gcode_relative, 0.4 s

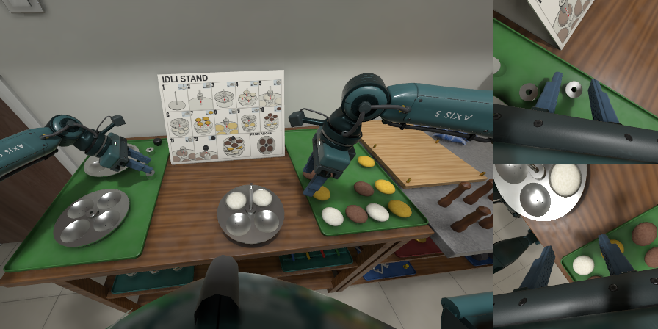R 397 -188 142, 6 18 -98, 95 -30 0, 64. L 581 264 60, 21 -58 -79, -94 -34 0, 39. Base. Camera 111 -9 478, 72 -8 -69, -11 -99 0

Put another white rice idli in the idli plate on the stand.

T1 G91 G1 X-11.4 Y-84.2 Z-31.1 A5.3 B-1.6 C-8.6 S63.6
